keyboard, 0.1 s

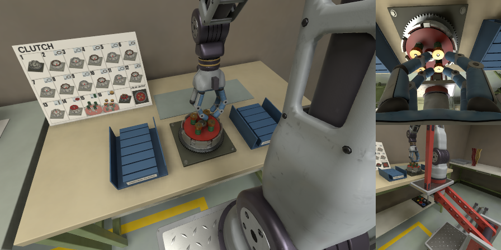R 70 389 394, 7 98 -21, 95 0 30, 26, tips 19 -21 147, 18 21 147, -18 17 146, -18 -17 146. Base. Head -19 49. Camera 1374, 0 76 65, 100 0 0

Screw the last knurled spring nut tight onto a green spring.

> d3 w2 q13 x1
